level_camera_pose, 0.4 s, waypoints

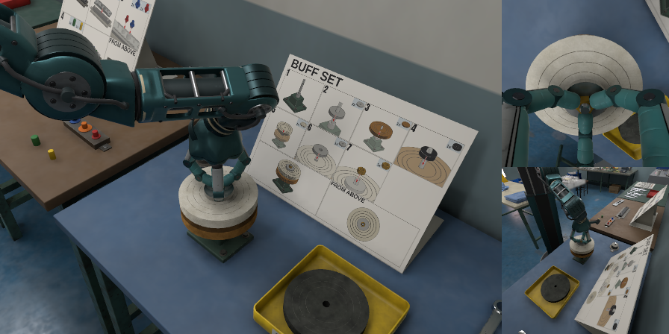R -49 587 620, 2 100 1, 90 -1 -43, 15, tips 0 -16 136, 13 8 136, -14 8 136. Base. Camera 726, 1 65 76, 100 -2 0
R488647405502600501590499457015t500500500i500500500m500500500 B500500500

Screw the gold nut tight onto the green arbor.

R488647405501600500573500431000t500513491i482489484m519490484
